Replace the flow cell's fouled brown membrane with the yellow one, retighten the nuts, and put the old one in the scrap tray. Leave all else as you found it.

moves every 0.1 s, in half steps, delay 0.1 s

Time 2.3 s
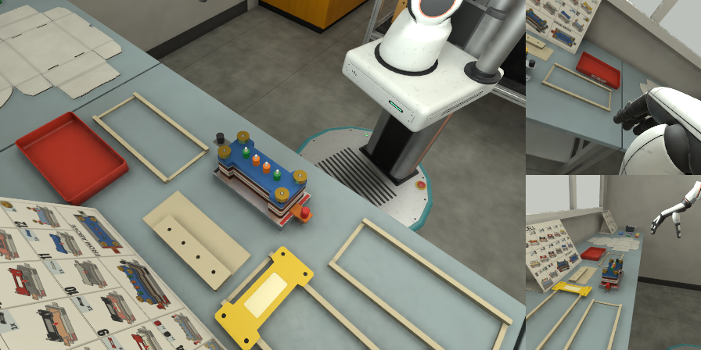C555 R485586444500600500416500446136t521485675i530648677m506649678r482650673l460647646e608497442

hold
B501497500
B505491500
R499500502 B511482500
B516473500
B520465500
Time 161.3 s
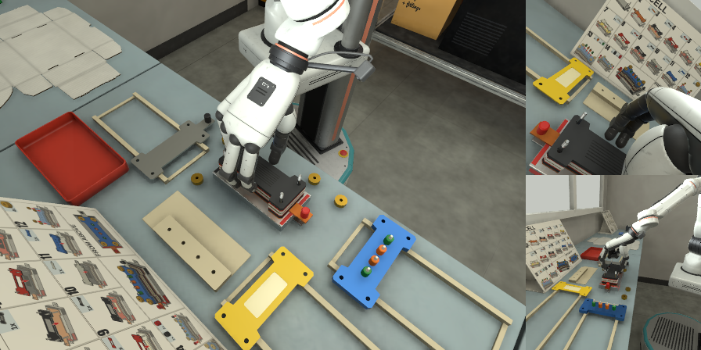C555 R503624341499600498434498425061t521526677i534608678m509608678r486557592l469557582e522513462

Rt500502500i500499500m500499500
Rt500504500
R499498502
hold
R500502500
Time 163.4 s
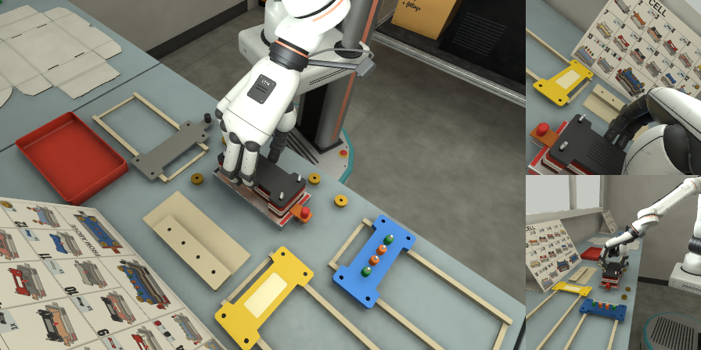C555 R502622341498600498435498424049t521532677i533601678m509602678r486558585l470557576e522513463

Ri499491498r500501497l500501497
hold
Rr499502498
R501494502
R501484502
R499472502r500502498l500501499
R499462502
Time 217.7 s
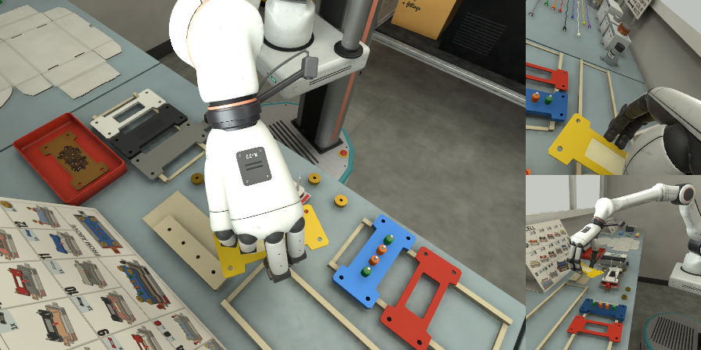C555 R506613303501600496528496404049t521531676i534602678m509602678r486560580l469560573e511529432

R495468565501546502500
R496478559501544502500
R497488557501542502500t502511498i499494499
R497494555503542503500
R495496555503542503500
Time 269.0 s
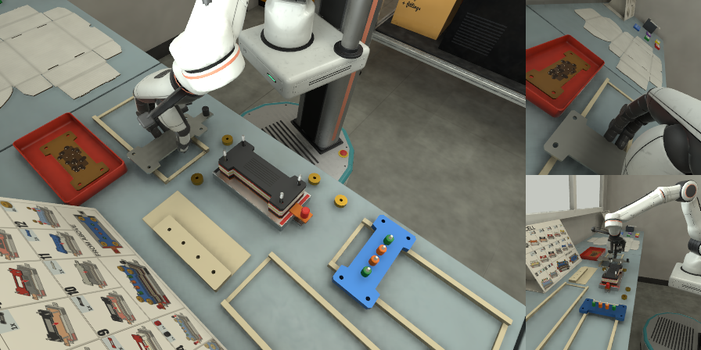C555 R454631366498600502424497565048t522532676i534602678m509602678r486561579l469560572e509525439

R511466499500488500500
R530450490500474500500
R547440480500460500500
R564428470500442500500
R573426468500432500500
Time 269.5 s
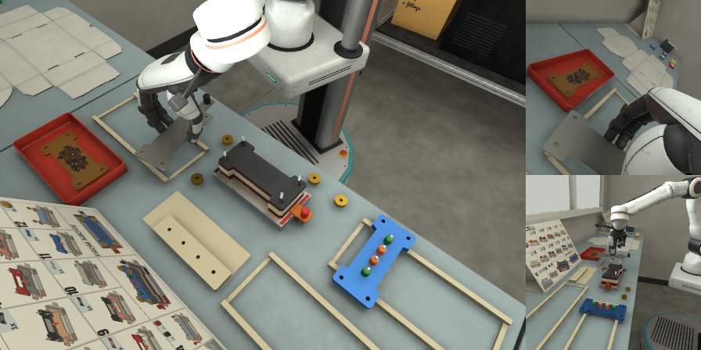C555 R461620362498600502410497544048t522532677i534602678m509602678r486561579l469560572e513520445

R578436465498428499500
R578452463498426499500
R579474461500426500500
R579490461498426499500
R577498463499428498500
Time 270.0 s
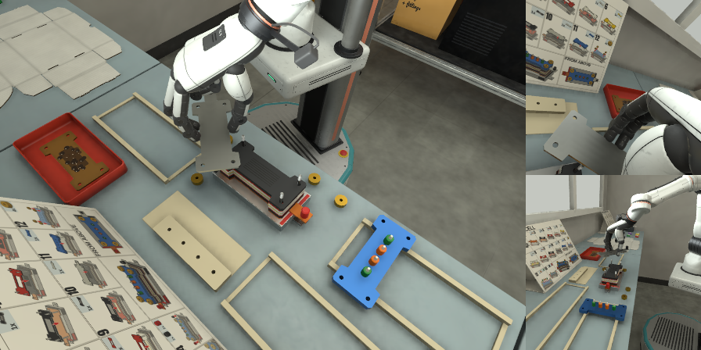C555 R483608352496600501403497475048t522532677i534602678m509602678r486561579l469560572e521513462

R574498464497430497500
R567506468497438497500
R552514477497450497500
R531524486497470497500
R512524495497490497500
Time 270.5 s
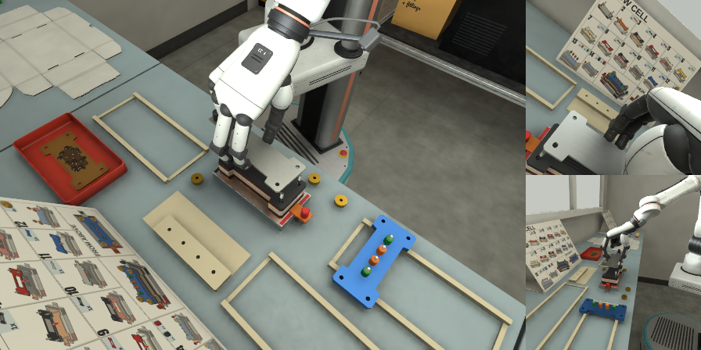C555 R500611343496600500433497426048t522532677i534602678m509602678r486561579l469560572e522511468

R502516501
hold
hold
hold
R498496501498500499500
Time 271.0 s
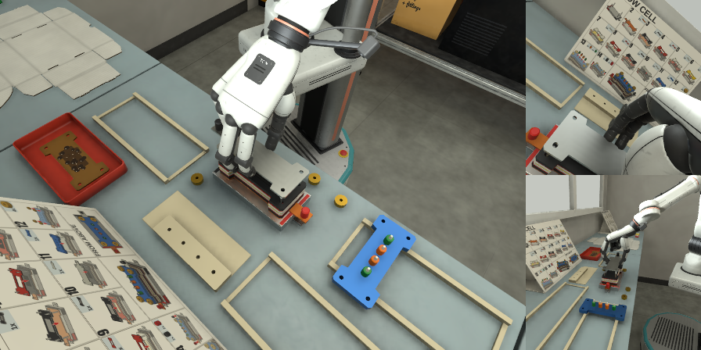C555 R501614342497600499434497425048t522532677i534602678m509602678r486561579l469560572e522511467

hold
R498498501
R498500501
R499504502
R499506502
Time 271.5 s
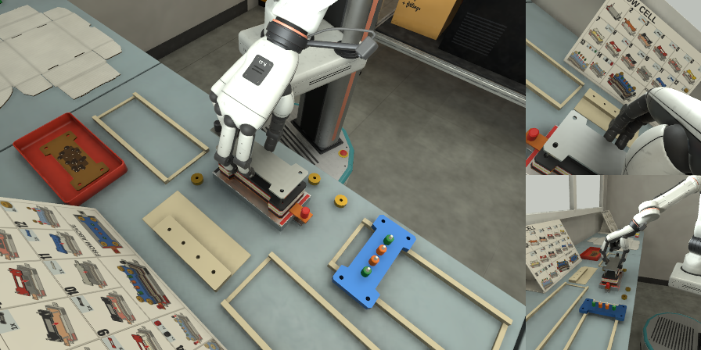C555 R501615342498600498434497425048t522532677i534602678m509602678r486561579l469560572e522511467

R499506502
R499506502
R499496502
hold
hold
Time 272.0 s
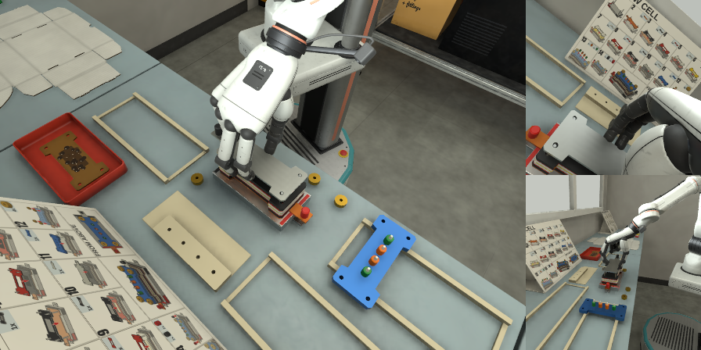C555 R501616342498600498434497425048t522532677i534601678m509602678r486561579l469560572e522512466

hold
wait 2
R499490502
R499488502
R499490502
hold
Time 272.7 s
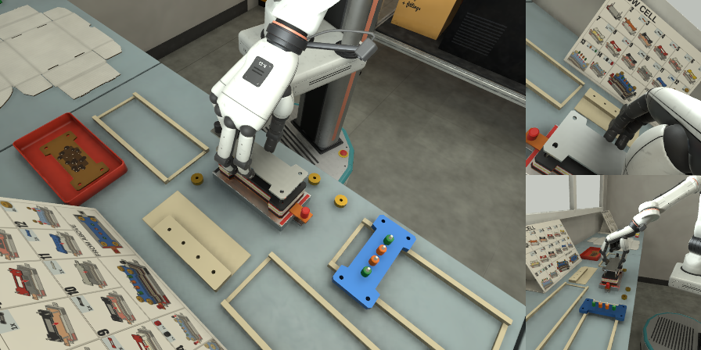C555 R501615342497600498434497425048t522532677i534601678m509602678r486561579l469560572e522512467

hold
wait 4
R499500502
R499504502
R499508504
R499506504
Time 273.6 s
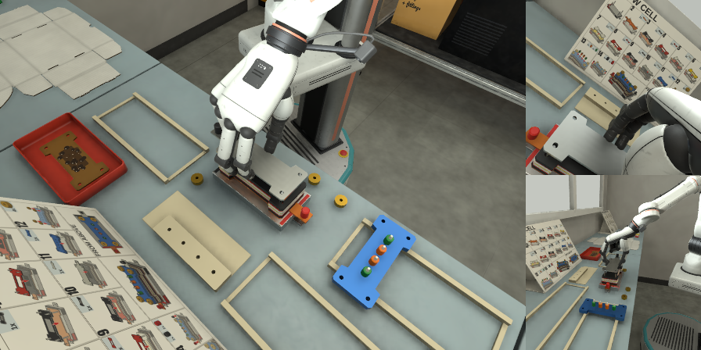C555 R501616342498600498434497425048t521532677i534601678m509602678r486561579l469560572e522512467

R499494502
hold
hold
hold
hold
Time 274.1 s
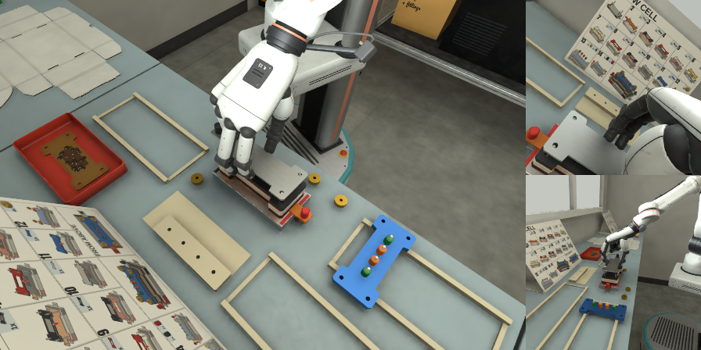C555 R501616342498600498434497425048t521532677i534601678m509602678r486561579l469560572e522512467

hold
R499492502
R499488502
hold
hold
hold
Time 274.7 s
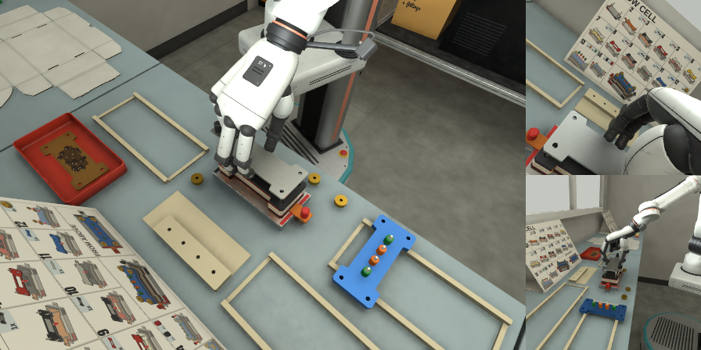C555 R501615342498600498434497425048t522532677i534601678m509602678r486561579l469560572e522512467

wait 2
R499496502498500501500
R499498502
R501500502
R501504502
R499506502
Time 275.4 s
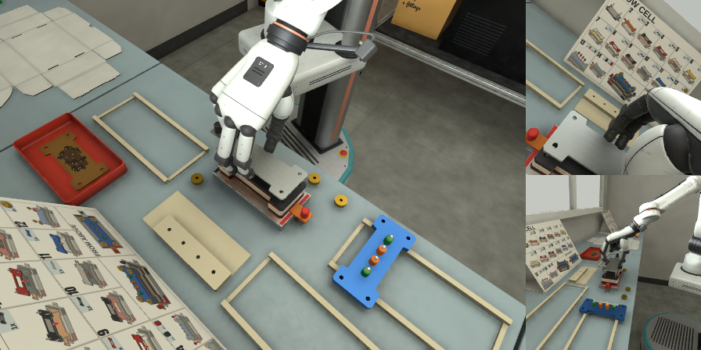C555 R501616342497600497434496425048t522532677i534601678m509602678r486561579l469560572e522511467

R499506502
R499506502
R499506502
R499506502
R499504502
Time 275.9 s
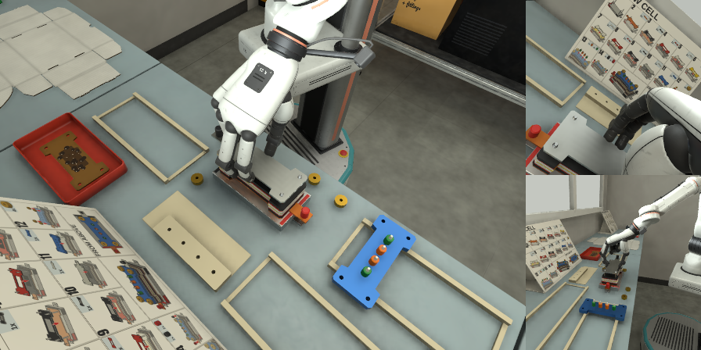C555 R501618342497600497434496425048t521532677i534601678m509602678r486561579l469560572e522512466

R499506502
R499508502
R499496502
R499494502
hold
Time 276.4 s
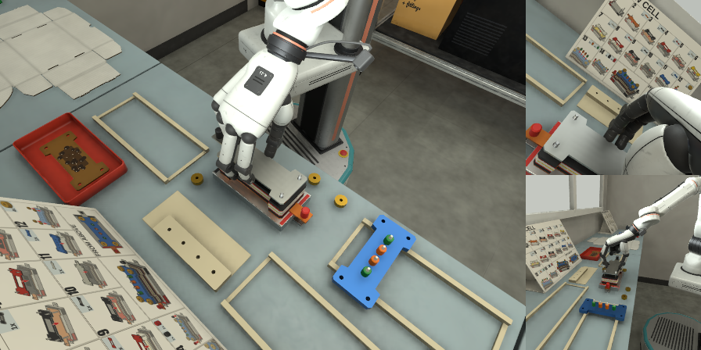C555 R501619342497600497434496425048t521532677i534601678m509602678r486561579l469560572e522512465

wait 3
R498498499
R496498499
R498498499
hold
R500498500
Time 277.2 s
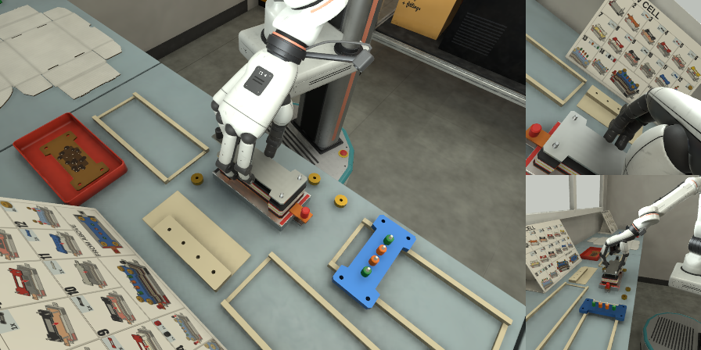C555 R501619342497600497434496425048t521531677i534601678m509601678r486561579l469560572e522512465

R502498501
R501498502
R501498504
R498498506
hold
R498496501
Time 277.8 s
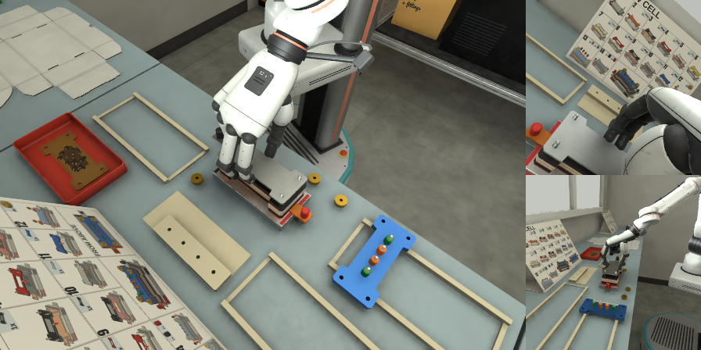C555 R501620342497600497434496425048t521532677i534601678m509601678r486561579l469560572e522512466

R496494501
R496496499
hold
R500494500t501525494i499489498m500491498
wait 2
R500496500
R500500500
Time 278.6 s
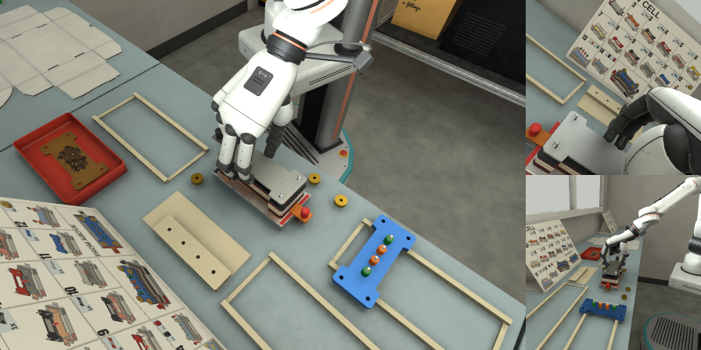C555 R501620342497600497434496425048t521531677i534601678m509601678r486561579l469560572e522512465

R500504500
R500508500
R499508502
R498504501
hold
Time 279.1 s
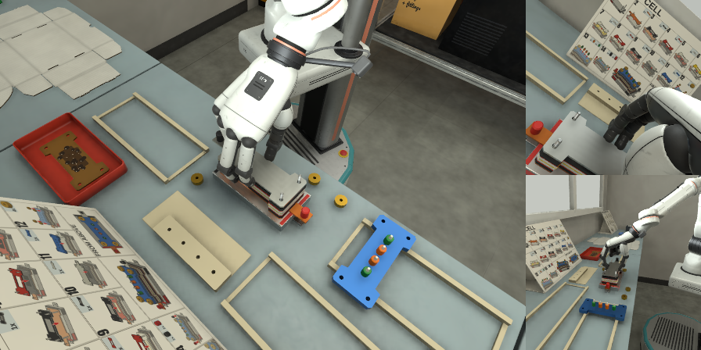C555 R501622342497600497434496425048t521532677i534601678m509601678r486561579l469560572e522512464

hold
Rt502526493i498488497m499489496
Rt502525494i499491498m499491497
Rt502516496i499493499m499491497
R499496502
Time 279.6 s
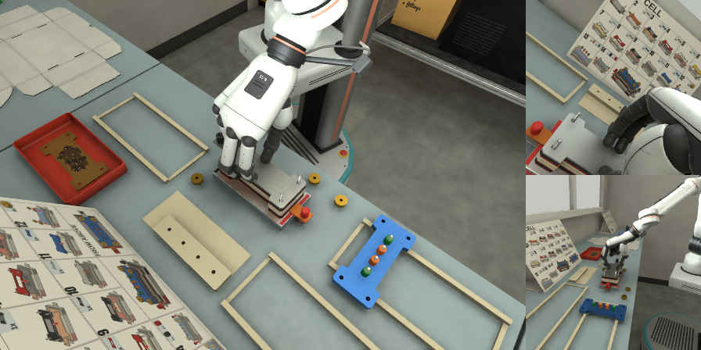C555 R501621342497600497434496425028t521544674i533592676m509594676r486561579l469560572e522512465

hold
R499498502
hold
R499496502
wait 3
Rm500492497
R499502502t502512497i500496499m500494498r500500501l501499501
R498504501t501498500i500506500m500503500r500499502l500500504
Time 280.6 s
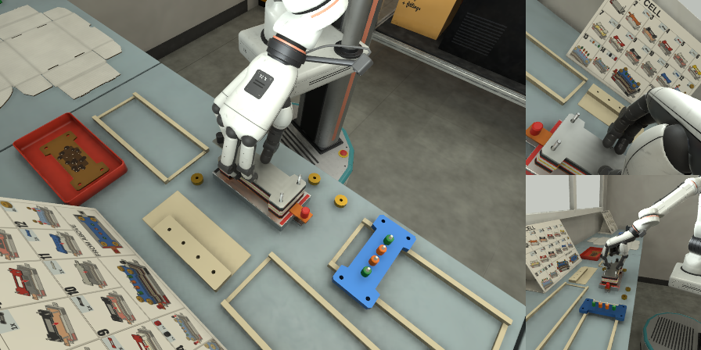C555 R501621342497600497434496425027t521544675i533592677m508594677r486561579l469560572e522512465

R498506501t500483502i501515501m501513501r500497508l502497509
Rt500479502i501517501m501515501r500497512l501497507
Rt500482502i501512501r500498512l500499506
Rt500487501l500500502
Rt500496500l500500502
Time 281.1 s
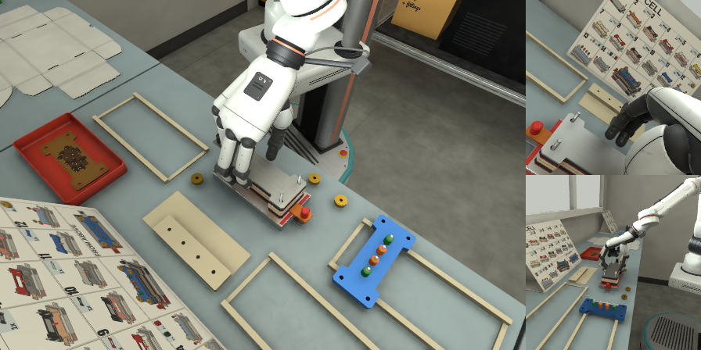C555 R501622342497600497434496425063t521524677i534609678m509609678r486557593l469557581e522512464

Rt500500499l501499502
Rt500502500
Rl501499502
hold
R499496502
R499488502
R499476502
